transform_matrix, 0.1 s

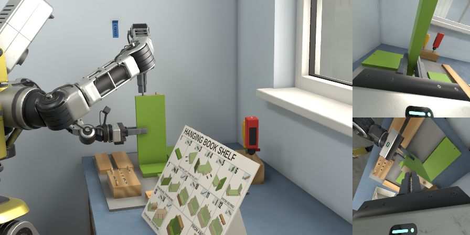R 525 -233 314, 1 0 -100, 100 -1 1, 6. L 522 -232 160, 62 -78 0, -78 -62 0, 18. Base. Camera -1061 -1140 613, 88 43 -22, 43 -90 -3
right matrix: 0.014 1.000 0.008 0.525 1.000 -0.015 0.004 -0.233 0.004 0.008 -1.000 0.314; gripper: 0.006
left matrix: 0.004 -0.783 0.623 0.522 0.000 -0.623 -0.783 -0.232 1.000 0.003 -0.003 0.160; gripper: 0.018
base: 0.000 0.000 0.000

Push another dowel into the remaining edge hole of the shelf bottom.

right matrix: 0.015 1.000 -0.001 0.526 1.000 -0.015 0.003 -0.234 0.003 -0.001 -1.000 0.306; gripper: 0.020
left matrix: 0.016 -0.782 0.623 0.523 0.003 -0.623 -0.782 -0.232 1.000 0.015 -0.008 0.158; gripper: 0.000
